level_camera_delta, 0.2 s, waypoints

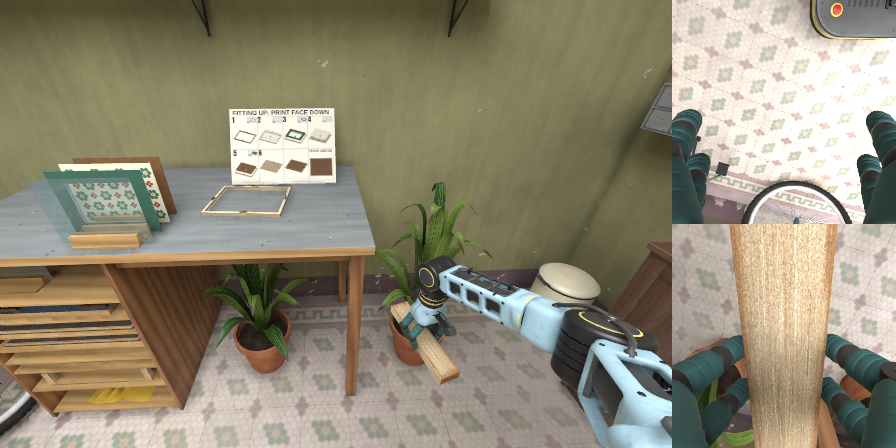R 230 658 498, 0 100 0, -94 0 -34, 47, tips 18 -31 130, 19 32 131, -19 32 131, -19 -31 131. L -399 456 53, 0 100 0, 39 0 -92, 112, tips 19 66 131, 19 -66 131, -19 -66 131, -19 66 131. Base. Head -23 32. Camera 1343, 0 53 85, 100 0 0

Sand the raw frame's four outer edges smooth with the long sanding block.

R500473500500500500486t500521494i500465487m500465487r500534487 L500473500500500500500 B499500500 E501501
